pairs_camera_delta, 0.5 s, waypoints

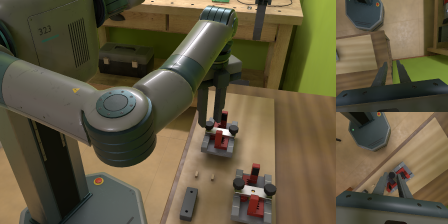R 110 19 839, 1 81 59, 91 -25 33, 35. L 300 -263 1073, 0 81 59, 25 -57 78, 33. Base. Camera 608, -1 -81 -59

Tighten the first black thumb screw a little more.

R: position x=+13 y=-7 z=-10 rotation rx=-0.1 ry=-18.8 rz=-13.5 | L: position x=+0 y=+0 z=+0 | base forward=+0 left=+0 turn_left=+0.0
